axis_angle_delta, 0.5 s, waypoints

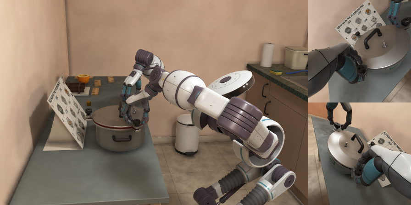R 536 -395 179, 1 -1 -100, 91 41 0, 39, tips 22 28 154, 33 87 155, 9 88 155. L 626 -111 180, -1 -1 -100, -80 59 1, 40, tips 21 -28 153, 33 -88 155, 9 -88 154. Base. Camera 1144 1121 762, -42 -84 -34, -90 43 4

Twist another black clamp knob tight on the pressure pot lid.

right position: 0.0 -0.1 0.0; rotation: 0.00 0.01 1.00 52.0; gripper: 3.1; thumb: 0.0 0.6 0.0; index: 0.0 -0.5 0.0; middle: 0.0 -0.6 0.0
left position: -0.1 0.0 0.0; rotation: 0.01 0.00 1.00 52.3; gripper: 3.1; thumb: 0.0 -0.6 0.0; index: 0.0 0.6 0.0; middle: 0.0 0.5 0.0
base: 0.0 0.0 0.0
